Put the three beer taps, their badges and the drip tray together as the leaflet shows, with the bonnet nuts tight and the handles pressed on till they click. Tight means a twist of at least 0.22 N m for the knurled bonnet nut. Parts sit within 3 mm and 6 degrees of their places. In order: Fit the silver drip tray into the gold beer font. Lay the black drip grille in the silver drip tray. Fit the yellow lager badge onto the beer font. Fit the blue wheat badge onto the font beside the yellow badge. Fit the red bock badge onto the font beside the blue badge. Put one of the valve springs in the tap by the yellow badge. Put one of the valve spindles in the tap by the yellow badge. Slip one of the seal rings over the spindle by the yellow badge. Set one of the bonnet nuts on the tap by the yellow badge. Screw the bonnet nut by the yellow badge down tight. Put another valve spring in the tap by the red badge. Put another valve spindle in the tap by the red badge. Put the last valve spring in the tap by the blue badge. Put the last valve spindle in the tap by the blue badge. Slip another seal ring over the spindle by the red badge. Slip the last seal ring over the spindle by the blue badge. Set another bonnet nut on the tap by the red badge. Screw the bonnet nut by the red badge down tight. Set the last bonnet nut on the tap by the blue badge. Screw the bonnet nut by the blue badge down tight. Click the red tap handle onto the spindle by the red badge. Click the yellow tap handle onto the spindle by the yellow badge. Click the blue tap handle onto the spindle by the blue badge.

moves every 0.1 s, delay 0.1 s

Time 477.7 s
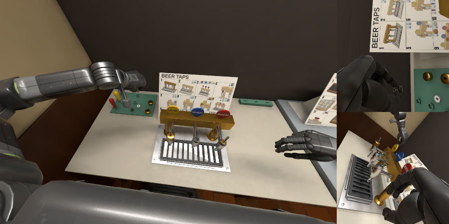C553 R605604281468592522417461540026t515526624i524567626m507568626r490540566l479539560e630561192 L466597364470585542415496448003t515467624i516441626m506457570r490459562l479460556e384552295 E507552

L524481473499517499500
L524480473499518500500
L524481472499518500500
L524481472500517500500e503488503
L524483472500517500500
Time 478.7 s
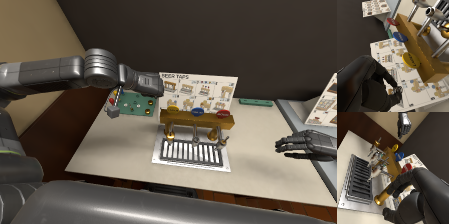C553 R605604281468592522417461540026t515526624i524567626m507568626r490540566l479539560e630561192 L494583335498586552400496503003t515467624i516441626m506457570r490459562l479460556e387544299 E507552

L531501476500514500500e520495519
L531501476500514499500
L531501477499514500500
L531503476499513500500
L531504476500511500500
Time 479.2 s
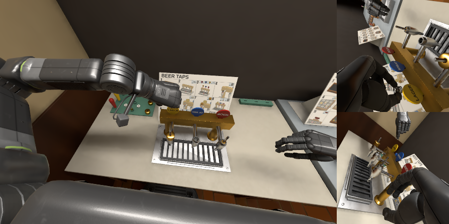C553 R605604281468592522417461540026t515526624i524567626m507568626r490540566l479539560e630561192 L511583322510586550404495527003t515467624i516441626m506457570r490459562l479460556e398542308 E507552

L530508476500509499500
L529511475500507499500
L527516475500506499500
L526519475500506500500e535509516
L524523477500506500500
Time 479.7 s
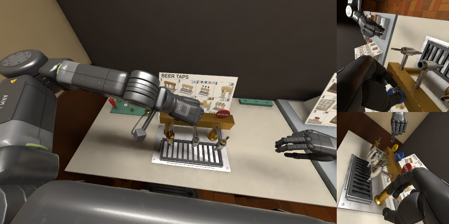C553 R604604281468592522417461540026t515526624i524567626m507568626r490540566l479539560e630561192 L526589308517586549408496540003t515467624i516441626m506457570r490459562l479460556e413545318 E507552

L523525479500505500500
L518526483
L514525488500502499500
L507521494
L501516498
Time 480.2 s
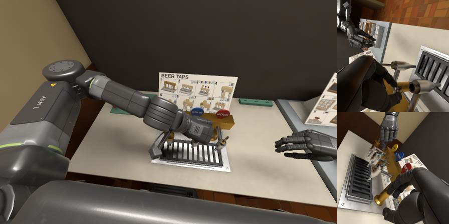C553 R604604281468592522417461540026t515526624i524567626m507568626r490540566l479539560e629561192 L536602299520586547411496546003t515467624i516441626m506457570r490459562l479460556e427554323 E507552

L498509500
hold
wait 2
L499499500
L499500500
L498501499
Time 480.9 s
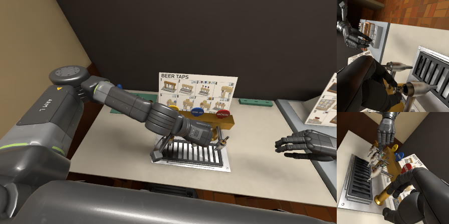C553 R604604281468592522417461540026t515526624i524567626m507568626r490540566l479539560e629561192 L536605298520586548411496546003t515467624i516441626m506457570r490459562l479460556e428558322 E507552

hold
L497501500
L497501500
hold
hold
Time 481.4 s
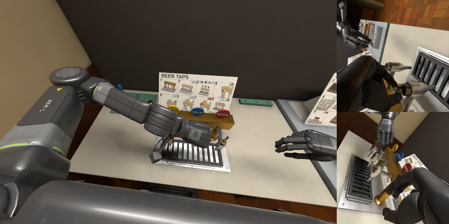C553 R604604281468592522417461540026t515526624i524567626m507568626r490540566l479539560e629561192 L535606298521586547411496546003t515467624i516441626m506457570r490459562l479460556e428559322 E507552

L499500501
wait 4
L499500500
L498501500
hold
L499502501
hold
L499502501
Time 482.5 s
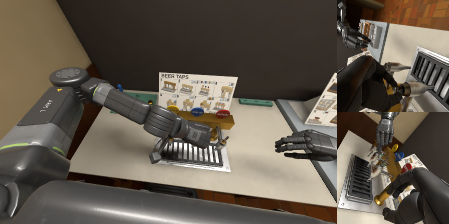C553 R604604281468592522417461540026t515526624i524567626m507568626r490540566l479539560e629561192 L535606298521586548411496546003t515467624i516441626m506457570r490459562l479460556e427559322 E507552

hold
L499501500
L499501500
L499502501
L499501501
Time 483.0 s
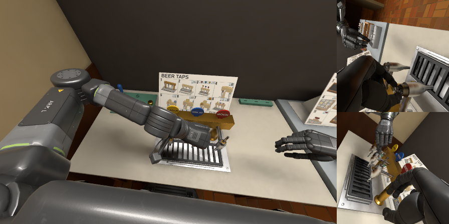C553 R604604281468592522417461540026t515526624i524567626m507568626r490540566l479539560e629561192 L535607298521586548411496546003t515467624i516441626m506457570r490459562l479460556e427560322 E507552

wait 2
Lt500498499i500502499
Lt501500500i500501500
Lt500501500i500499500
Lt500502500i500498500
Lt500502500i500497500
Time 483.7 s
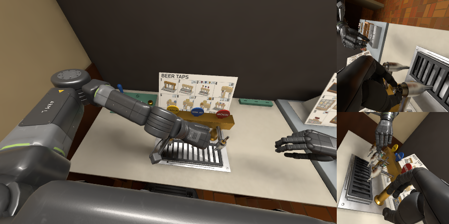C553 R604604281468592522417461540026t515526624i524567626m507568626r490540566l479539560e629561192 L535608298521586547411496546004t516468624i516440626m506457570r490459562l479460556e427560322 E507552

Lt500503500i500497500
Lt500503500i499495500m500500502r500500502l500500501
Ll500501502
Lm500500502r500500502l500501503
Li500499500m500500502r500500502
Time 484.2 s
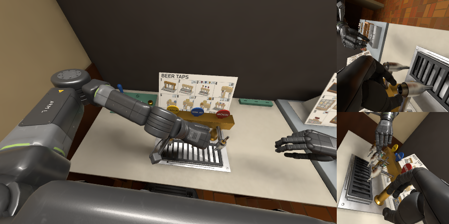C553 R604604281468592522417461540026t515526624i524567626m507568626r490540566l479539560e629561192 L535608298521586548411496546011t515472624i515435626m506457571r490459563l478460557e427560322 E507552

Lm500500502
Lm500500502
Lr500501501
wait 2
L499492501
L498485501499500500500
L497477504497498502500
L495474508495495503500
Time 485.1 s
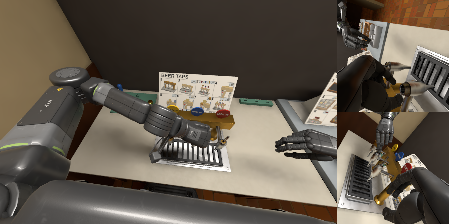C553 R604604281468592522417461540026t515526624i524567626m507568626r490540566l479539560e629561192 L535605298520586547411496546012t515472624i515434626m506457574r490460566l478461559e427558322 E507552

L490471515493492504500
L483471520491490505500
L477474520490489504500e477474492
L473479519490487503500
L470483518491486502500
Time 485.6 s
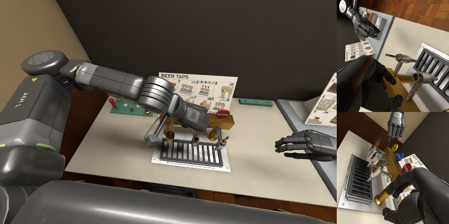C553 R604604281468592522417461540026t515526624i524567626m507568626r490540566l479539560e629561192 L529593305509592538406495534012t515472624i515434626m506457574r490460566l478461559e421545321 E507552

L468486518491486502500
L468489519491486502500
L468492519491486502500
L469495519491486501500
L469497518492485501500
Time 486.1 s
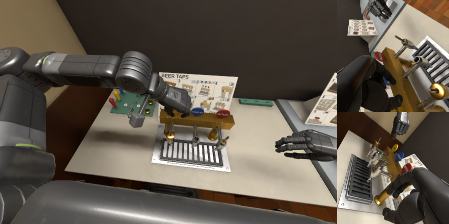C553 R604604281468592522417461540026t515526624i524567626m507568626r490540566l479539560e630561192 L513587314498597524401495512012t515472624i515434626m506457574r490460566l478461559e406542314 E507552

L470499518493485500500
L471500519494484500500
L472501519494484499500e477500482
L473503520495484499500
L473503521495485499500
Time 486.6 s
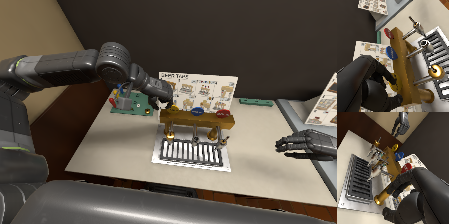C553 R605604281468592522417461540026t515526624i524567626m507568626r490540566l479539560e630561192 L498587323494599511401496486012t515472624i515434626m506457574r490460566l478461559e394544305 E507552

L472504522494485500500
L472505522495485499500
L472508524497484499500
L473511525499485499500
L474514527499485500500
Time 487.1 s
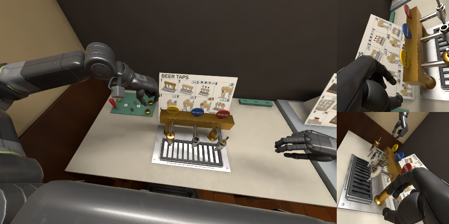C553 R605604281468592522417461540026t515526624i524567626m507568626r490540566l479539560e630561192 L485590334494600501408495461012t515472624i515434626m506457574r490460566l478461559e386546297 E507552

L475517529499485499500
L475519530498485499500
L475520529498485499500
L474521528499485499500
L474521527500485499500
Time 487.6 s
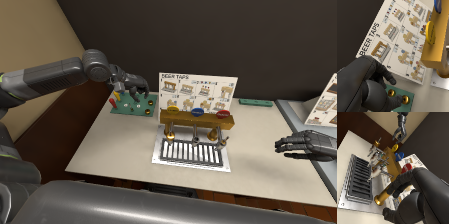C553 R605604281468592522417461540026t515526624i524567626m507568626r490540566l479539560e630561192 L472598348496600497421495439012t515472624i515434626m506457574r490460566l478461559e382550293 E507552

L474521526500486500500
L473521524500487500500e497503496
L473522523500488500500
L472522523500488500500
L473522523500488500500
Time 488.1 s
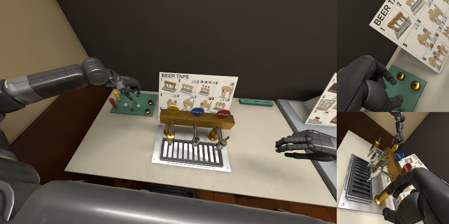C553 R605603281468592522417461540026t515526624i524567626m507568626r490540566l479539560e630561192 L458608361497600495437495422012t515472624i515434626m506457574r490460566l478461559e380552290 E507552

L474524522500488500500
L476525521500488500500
L479526518501490500500
L481528515501492501500
L484528511500495501500
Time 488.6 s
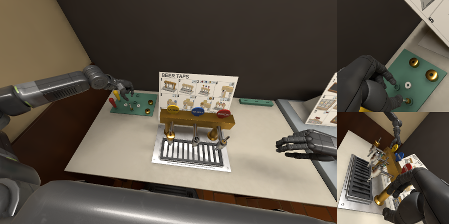C553 R605603281468592522417461540026t515526624i524567626m507568626r490540566l479539560e630561191 L445620371499600495454495412012t515472624i515434626m506457574r490460566l478461559e380556290 E507552

L487526509500496500500
L490521507
L493515505501498500500
L496508503
hold
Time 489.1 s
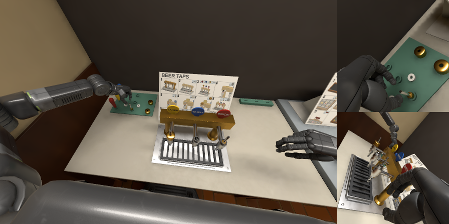C553 R605603281468592522417461540026t515526624i524567626m507568626r490540566l479539560e630561191 L439632375499600495459495409012t515472624i515434626m506457574r490460566l478461559e381560291 E507552

hold
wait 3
L500501501
L500502501
L501504501
L501506501
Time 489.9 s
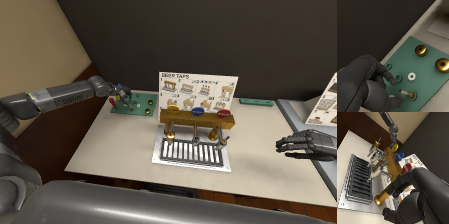C553 R605603281468592522417461540026t515526624i524567626m507568626r490540566l479539560e630561191 L439633376499600495460495409012t515472624i515434626m506457574r490460566l478461559e381561291 E507552

L500507501e503499503
L500507502
L500506502
L499507501
L499505500
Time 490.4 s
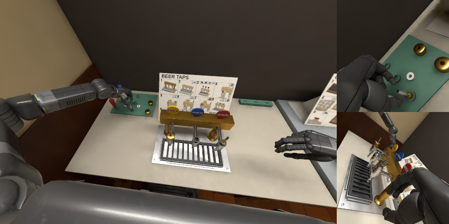C553 R605604281468592522417461540026t515526624i524567626m507568626r490540566l479539560e630561192 L439637377498600495460495409012t515472624i515434626m506457574r490460566l478461559e383562293 E507552

L499505500
L500505501
L500505501
L500504501
hold
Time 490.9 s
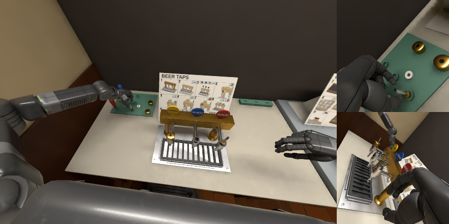C553 R605604281468592522417461540026t515526624i524567626m507568626r490540566l479539560e630561192 L439640377499600495460495409012t515472624i515434626m506457574r490460566l478461559e383563293 E507552

hold
L500500500
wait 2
Lt500495500i500506500
L500499501
Lt500495500i501507500
Lt500496500i501507500
